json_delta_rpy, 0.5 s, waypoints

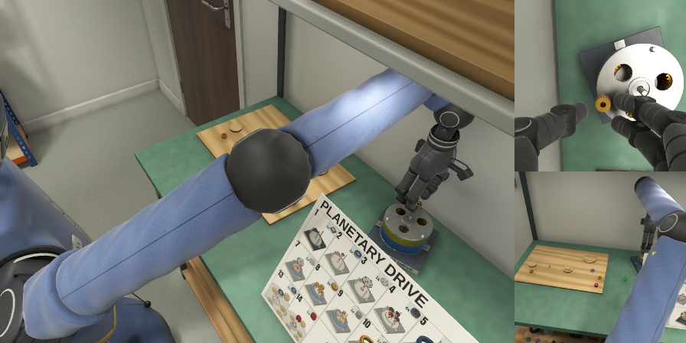R 938 -392 116, 0 0 -100, -100 -3 0, 28, tips 0 -26 176, 15 25 178, -15 24 178. Base. Camera 293 -747 844, 34 62 -71, 87 -49 -2

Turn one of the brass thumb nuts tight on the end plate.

{"arm": {"position": {"x": -7.6, "y": -1.3, "z": -0.2}, "rotation": {"roll": -0.3, "pitch": 0.2, "yaw": 56.7}, "thumb": {"thumb_x": 0.0, "thumb_y": 0.2, "thumb_z": -0.1}, "index": {"index_x": 0.0, "index_y": -0.4, "index_z": -0.2}, "middle": {"middle_x": 0.0, "middle_y": 0.2, "middle_z": 0.0}}}
